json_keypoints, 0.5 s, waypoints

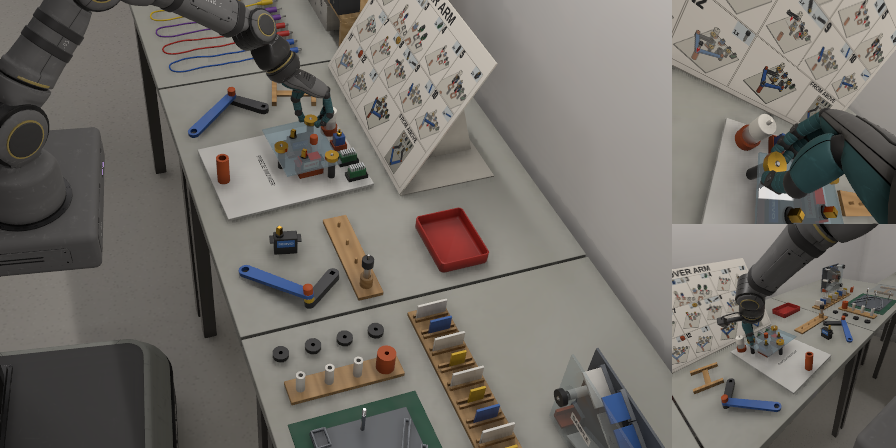R 568 178 62, 0 -1 -100, 95 -33 0, 18, tips 13 20 104, 18 51 106, 4 51 105. Camera 353 -1159 1134, 14 69 -71, 99 -16 4
{"arm": {"points": [568.0, 178.9, 182.4, 549.5, 184.5, 62.5, 585.7, 172.0, 62.4], "thumb": [12.9, 20.4, 104.2], "index": [18.2, 51.3, 105.7], "middle": [3.8, 51.3, 104.9]}}

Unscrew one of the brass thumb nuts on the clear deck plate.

{"arm": {"points": [567.0, 179.5, 180.2, 556.4, 172.7, 60.3, 576.0, 185.6, 60.1], "thumb": [13.7, 34.9, 100.4], "index": [17.1, 39.3, 101.5], "middle": [3.6, 47.4, 102.9]}}
